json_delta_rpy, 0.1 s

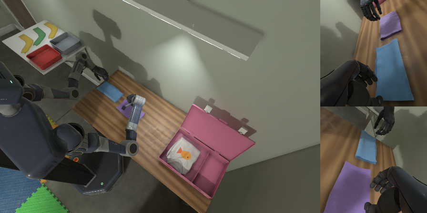R 522 -106 80, 0 0 -100, 36 93 1, 34, tips 15 22 124, 21 71 125, 4 71 125, -12 71 121, -28 73 109. L 554 254 75, 0 0 -100, -36 93 0, 33, tips 15 -22 124, 21 -71 126, 4 -71 125, -12 -71 121, -27 -74 109. Base. Camera 118 -602 1161, 43 25 -87, 59 -81 6

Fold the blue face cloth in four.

{"right": {"position": {"x": -3.6, "y": -11.0, "z": -2.8}, "rotation": {"roll": 0.0, "pitch": -0.1, "yaw": 2.7}}, "left": {"position": {"x": -1.9, "y": -0.3, "z": -2.8}, "rotation": {"roll": 0.0, "pitch": 0.0, "yaw": -2.6}}}
